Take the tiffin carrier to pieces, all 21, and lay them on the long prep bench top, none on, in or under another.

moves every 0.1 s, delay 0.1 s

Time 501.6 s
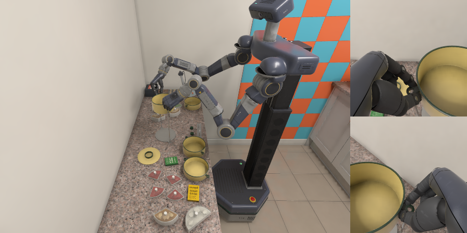C536 R469647513518589457408500462000t516537624i516555626m507545563r490543556l478542551e548638572 L484646475481589542591500540000t521464624i522444626m507455563r490457555l478458551e563661440

R517498502 L515499508t496480492i498518492
R522499504e510509509 L519498510
R523499505e511509510 L521498512
R523499504 L522499513
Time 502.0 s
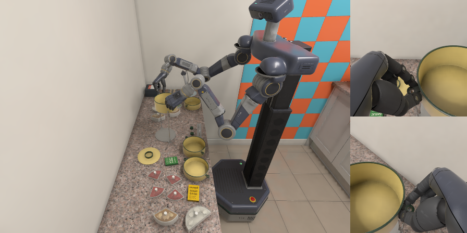C536 R475646516517589457407500462000t516536625i516555626m507545563r490543556l478542551e553642576 L490646477481589542591500541000t522465625i524445626m507455563r490457555l478458551e566663440

R523499503 L522500513
R524500503 L522500513
R524500503 L522500514
R524500504 L522500514
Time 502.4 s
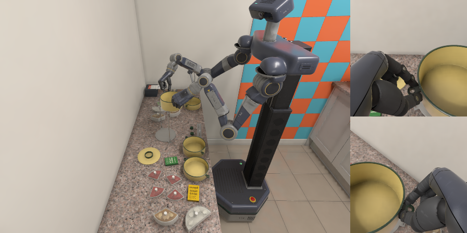C536 R484646520517589457407500463000t516537624i516555626m507545563r490543556l478542551e558647579 L500646481481589542591500541000t522465625i524445626m507455563r490457555l478458551e570665441

R525501504499499500500 L522501514
R525502505499500500500 L520502514501504500500
R524503506499501499500 L518503515501506500500
R524505508499502499500 L517505516501507501500
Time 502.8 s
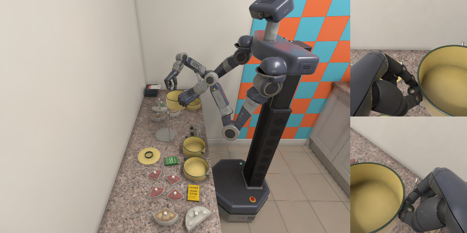C536 R494647524516589457407499464000t515537624i516555626m507545563r490543556l478542551e566652581 L508647485482589542592500539000t522465625i524445626m507455563r490457555l478458551e574667443

R525507510499503499500 L515506517501508501500
R524510511500505499500 L513508517501509500500
R523512511500506499500 L511509517501511500500
R521512511499507500500e527515497 L507510517501511501500
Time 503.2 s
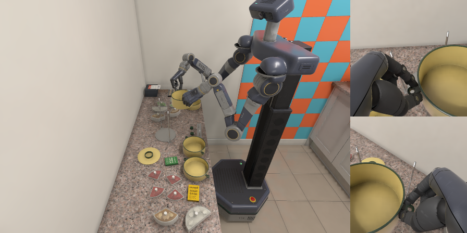C536 R503651531512589456404500473000t515537624i516555626m507545563r490543556l478542551e577659580 L514651491486589544595500531000t522465625i524445626m507455563r490457555l478458551e579669443

R520511511499507500500 L504511517501511501500
R518511511499507499500 L503511517501512500500
R516512510499507499500 L502511516501512500500
R515512509500508500500 L502512515501511501500
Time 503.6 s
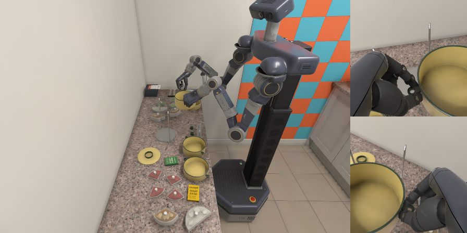C536 R510656538506588454401500486000t515537624i516555626m507545563r490543556l478542551e588666577 L515656497492589545599500517000t522465625i524445626m507455563r490457555l478458551e583670443

R515512509500508500500 L502512516502511501500
R515512509499507500500 L502511516502511500500t496479492
R515512509499507500500 L502510516501511500500
R514511509500508499500 L502511516501511500500
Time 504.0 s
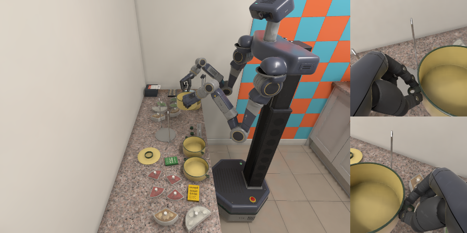C536 R516661544499588453400499500000t515537624i516555626m507545563r490543556l478542551e599671568 L515661502498589546600500504000t523465625i524445626m507455563r490457555l478458551e585671442

R514511508500508499500 L501512517501511500500
R514511508500507500500 L501512517501511500500
R514512508499507500500 L503511517501512501500
R515513508499508500500 L503511517502511501500
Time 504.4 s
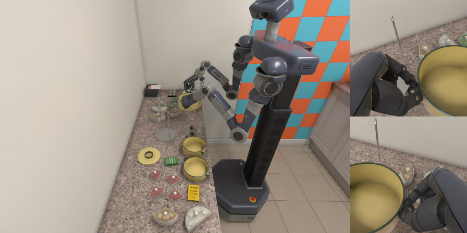C536 R520665549494589454401499512000t515537624i516555626m507545563r490543556l478542551e606673560 L515666508504589546600500491000t523466625i524445626m507455563r490457555l478458551e585671442

R515512508500508500500 L502511518502511500500
R514512508500508500500 L502511518501511500500
R513512508499507500500 L502511517501511500500
R513512508499507500500 L503511517501511500500
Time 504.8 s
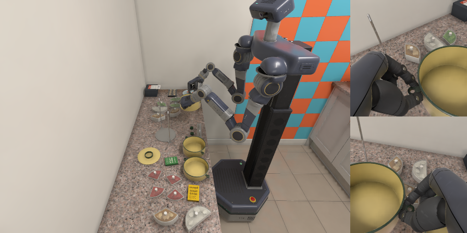C536 R527672555487588455404500527000t515537624i516555626m507545563r490543556l478542551e615673542 L515671515511589545597500475000t523466625i524445626m507455563r490457555l478458551e583671442

R513512509500508500500 L503511518501511500500
R512512509500508500500 L502511518501510500500
R512512508500508500500 L502511518501510500500
R512513507500508500500 L503513518501511500500
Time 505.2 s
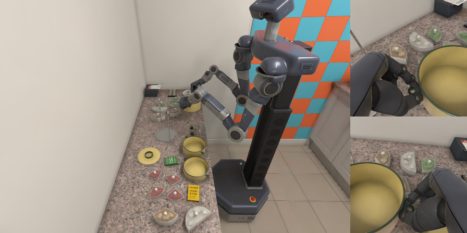C536 R532676559482588457408500538000t515537624i516555626m507545563r490543556l478542551e618671532 L515676521517589543593500464001t523466625i524445626m507455563r490457555l478458551e581670443

R512514506500508500500 L504515518501510500500
R510516505499507500500e504489474 L504516516501509500500
R508519503499505500500 L504517513501508500500
R506520501500503501500 L504518509501506500500
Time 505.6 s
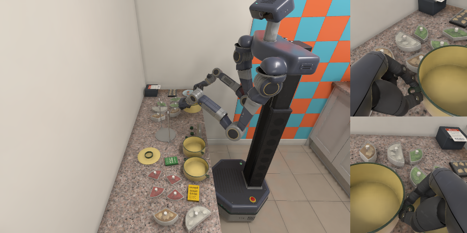C536 R537684564476588460414500551000t515537624i516555626m507545563r490543556l478542551e621665518 L515683528522589540587500451001t523466625i524445626m507455563r490457555l478458551e578669444

R504519499500501501500t498519492 L504519507
R502517498 L504518504
R500517497 L504517502
R499517497 L503517502
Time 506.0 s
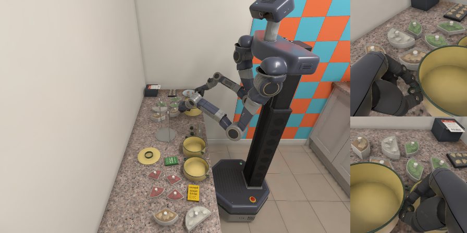C536 R538692565475589461415499553000t515537624i516555626m507545563r490543556l478542551e623663514 L516691529523589540586500449000t523466625i524445626m507455563r490457555l478458551e580669444

R499517497 L503517502
R500515496 L503515502
R500512495 L503512502
R500507496 L504507502
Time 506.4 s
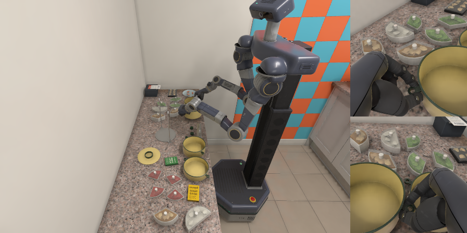C536 R538698565475589461415499553000t515537624i516555626m507545563r490543556l478542551e623662514 L515698529523589539586500449000t523466625i524446625m507455563r490457555l478458551e582670444

R500503496499499500500 Lt496478492i495516493
hold
L503500502
Lt501484494i500512496m500500499
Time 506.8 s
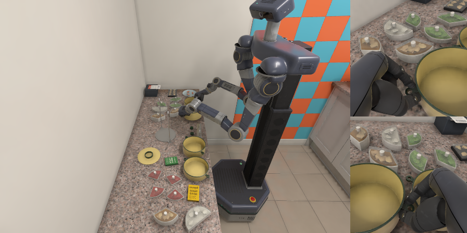C536 R538700564475588460415500553000t515537624i516555626m507545563r490543556l478542551e624662513 L516700530524589540585500448000t517463624i517444626m507455563r490457555l478458551e582670444

R501501500 L500502500t501491497i501507498
R500503500 L501504500
R500504500 L501505500i501509497
R501504500 L501505500
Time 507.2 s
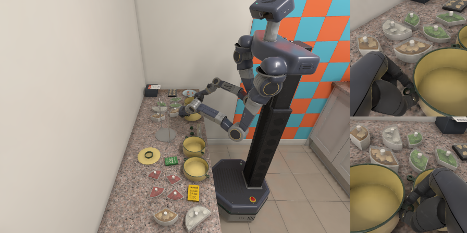C536 R538701564475588460415500553000t515537624i516555626m507545563r490543556l478542551e624662513 L516701530524589540585500448000t516463624i516443626m507455562r490457555l478458551e583670444

R502504500 L501504500
R501504500 L500504499
hold
R501500500 L500501500500500500500
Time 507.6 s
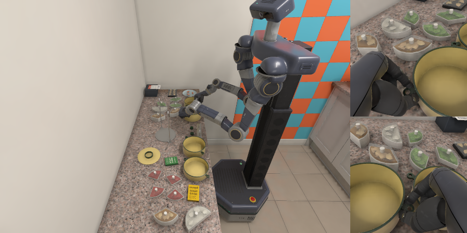C536 R538703564475588460415500553000t515537624i516555626m507545563r490543556l478542551e624662513 L516703530524588540585500447000t516464624i516444626m507455562r490457555l478458551e583670444

L500500500t501489497i502510497
Lt501487496i502512496
Lt501484494i502514495
R501501500 L501501499t501482493i502516494
L501502499t501480492i503517493
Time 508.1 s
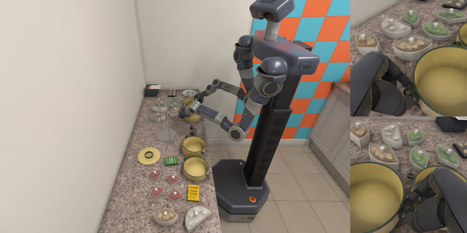C536 R538703564475588460415500553000t515537624i516555626m507545563r490543556l478542551e624662513 L516703530525588540585500447000t516463624i516444626m507455562r490457555l478458551e583670444

R501501500 L500502499
Li503518493
Li503517493
hold
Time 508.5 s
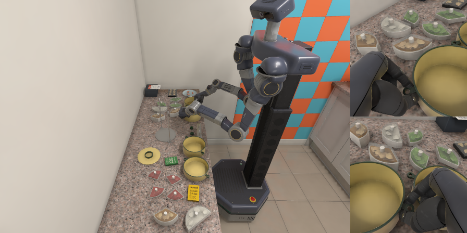C536 R538704564475588460415500553000t515536624i516555626m507545563r490543556l478542551e624662513 L516704530524588540585500447000t516463624i516445626m507455562r490457555l478458551e583670444

Rt498514495i502486494 Lt501486495i502513495
Rt499505499i501495499 Lt500495499i501504499
Rt500499500i500501500 Lt500501500i500499500
Rt500498500i500502500 Lt500502500i500498500
Rt500497500i500503500 Lt500503500i500497500
Rt500496500i500504500 Lt500504500i499496500
Rt500488500i499514499m500498503r500498504l501498502 Lt499513500i499487500m500501505r500502504l500502504
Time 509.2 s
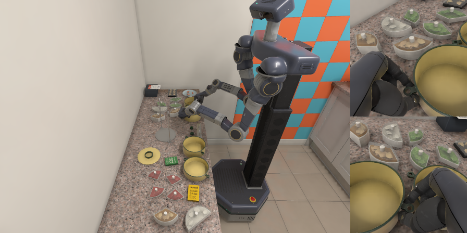C536 R538704564475588460415500553003t516533624i516558626m507545563r490543556l478542551e624662514 L516704530524588540585500447003t516467624i516441626m507455562r490457555l478458551e583670444

Rt500490500i499516499m500499504r500499503l500499503 Lt499510500m500501504l500501503
Ri499511499m500499508r500498507l501498505 Lm500501508r500502507l501502506
Ri500502500r500500504l500499503 Li500498500m499500505r500500504l500500503
Rm500500506r500500504 Lm499500506r500500502l500500503
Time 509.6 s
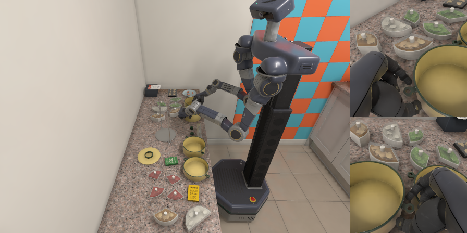C536 R538704564475588460415500553019t515524624i515572625m507543571r490541562l479540556e624662514 L516704530524588540585500447018t515476624i515430626m507456570r490459562l478460556e583670444

Rr500500502l500500502 Lm500500502r500500502l500500502
R501498500r500500502 L501498499m500500502
R502491503r500500502 L499492496m500500502r500500502e496499496
R504483507r500500502l500500502e494503502 L497485493r500500502l500500501
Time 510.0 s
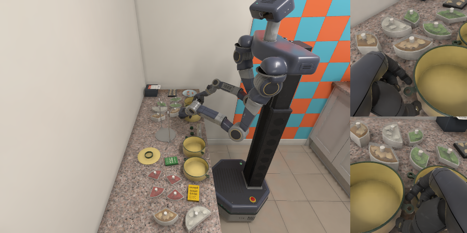C536 R538703564475588460415500553019t515523624i515571625m507544573r490541564l478540558e624662514 L516703530525588540585500447018t515477624i515430626m506456572r490459564l478460558e583670444

R507477510r500499501 L496480491
R508475511t500499500i500501500 L495477490i500499499r500501501l501501501
R507473511500499500500 L495475488
R504470511501497500500t500496500i500504500 L495475485500499500500t500503500i500497500
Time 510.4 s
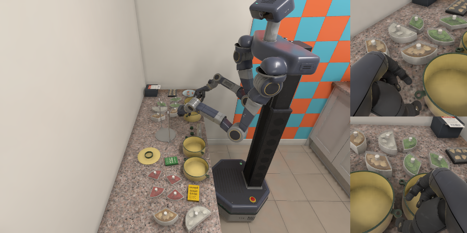C536 R541691569475588460415500552020t515523624i515571625m507544574r490540566l478540559e621665517 L513693525524588540585500448019t515477624i516430625m506456574r490460566l479461560e580669442

R499464510503493499500t500493500i500507500 L497475479499498500500
R493459508505489498500t500496500i500504500 L500475473498496500500t500505500i500495500
R489457505506486498500t500490500i500510500 L503476466497494501500t500505500i500495500
R487457502506484498500t500497500i500503500 L506478462497493501500
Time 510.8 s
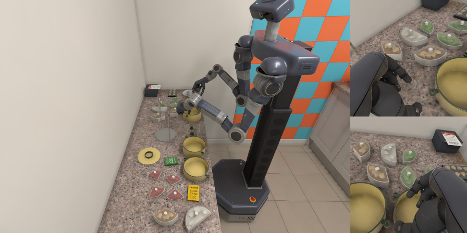C536 R538674573483592464408498539029t515516625i515578625m507544574r490540566l478540559e615672538 L512682513521590539588500453026t515481624i516425625m506456574r490460566l479461560e582670440

R486458501506483498500t500490500i500510500 L508479459497493501500t500506500i500494500
R486459500506484498500t500497500i500502500 L508479458496493500500t500504500i500497500
R486461500506485498500t500489500i500510500 L508479458496492500500t500508500i500492500
R487466501506486499500t500497500i500503500e470482557 L507479458496492501500t500503500i499497500
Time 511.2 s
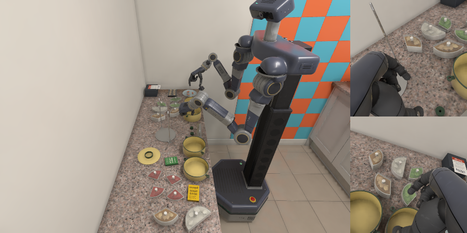C536 R533658573493595469402499518040t515509625i515585625m507544574r490540566l478540559e604672562 L515673497516591537593499463033t515486624i516420625m506456574r490460566l479461560e587671439

R490474501504490499500t500490500i500510500e478482542 L508479458496492501500t500509500i499491500
R493482501502494499500t500485499i500515499e486486528 L508478458496492500500t500503500i500497500
R497490500501496500500t500484498i500515498e493492514 L508479458496493500500t500510500i500490500
Re499498504 L507479458497493501500t500504500i500497500
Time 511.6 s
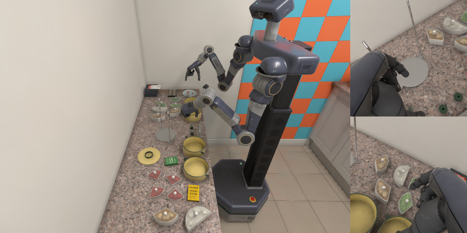C536 R528648574500597474400500503067t515492624i515604624m507544574r490540566l478540559e594664582 L518663476509594533597499476046t515495624i515411626m506456574r490460566l479461560e589671437

L508479458497492501500t500511500i500490500
L508479458496492501500t500505500i500496500
L508480460496493501500t500510499i500491499
L509481463497493500500t500505500i500496500
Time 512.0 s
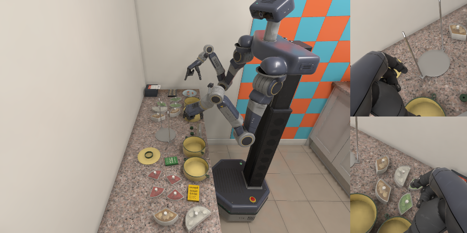C536 R528648574499597474400500503070t515488623i515602625m507544574r490540566l478540559e594664582 L521654458503596529599500488060t515504624i515402626m506456574r490460566l479461560e586670433

L508483468497494500500t500507499i500493499
L506487474497496500500t500502500i500498500
L504491482498497500500t500503499i500496499
L503494489499498500500
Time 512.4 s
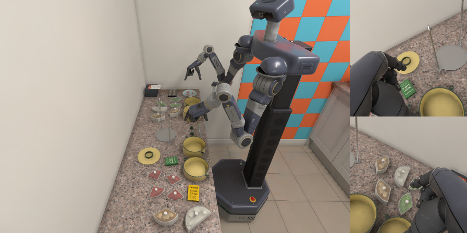C536 R528648574499597474400500503070t515488623i515602625m507544574r490540566l478540559e594664582 L523648446501597526600500496069t515510624i515396624m506456574r490460566l479461560e582668429

L502497494
hold
hold
hold
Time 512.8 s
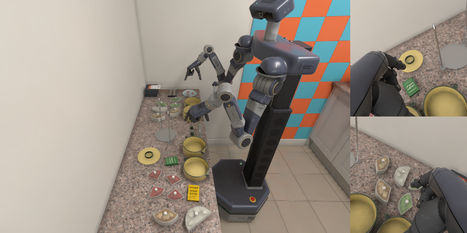C536 R528648574499597474400500503070t515488623i515602625m507544574r490540566l478540559e594664582 L523648444501597526600500496072t515512623i515394624m506456574r490460566l479461560e581668428

hold
hold
hold
hold
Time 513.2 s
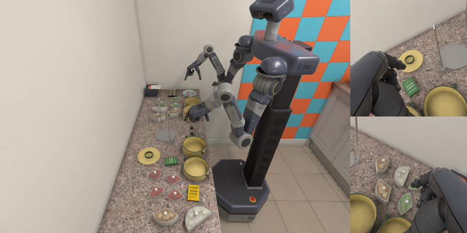C536 R528648574499597474400500503070t515488623i515602625m507544574r490540566l478540559e594664582 L523648445501597526600500496072t515512623i515394624m506456574r490460566l479461560e581668428

hold
hold
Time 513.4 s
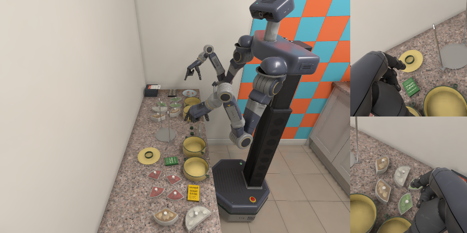C536 R528648574499597474400500503070t515488623i515602625m507544574r490540566l478540559e594664582 L523648445501597526600500496072t515512623i515394624m506456574r490460566l479461560e581668428

hold
hold
hold
hold
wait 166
done
